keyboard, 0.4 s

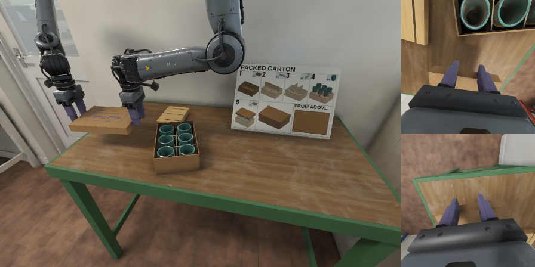R -519 367 680, -1 100 0, 13 0 99, 45. L -257 367 646, 1 100 0, -13 0 -99, 45. Base. Camera 484, -1 57 82, 100 2 0

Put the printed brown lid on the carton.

R> r21 L> r21 x1
